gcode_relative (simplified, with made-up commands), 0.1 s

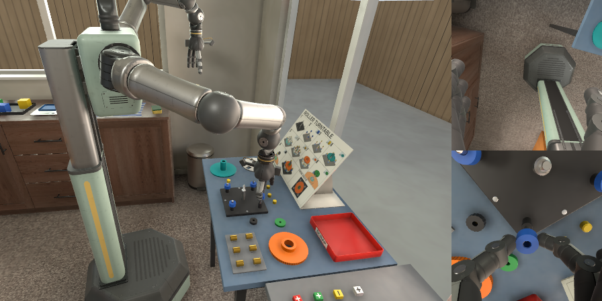R 504 -375 77, -1 0 -100, 64 77 -1, 21, tips 0 -20 145, 23 87 141, 0 19 146, -23 87 141. L 420 269 415, 0 0 -100, 0 -100 0, 126, tips 0 76 145, 23 -74 147, 0 -74 147, -23 -74 147. Base. Camera 91 -1064 696, 31 82 -48, 94 -34 4

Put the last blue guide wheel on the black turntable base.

T1 G91 G1 X0.1 Y0.2 Z-2.2 A0.0 B0.0 C0.0 S6.1
T1 M100 (index) 0.0 -2.0 1.2
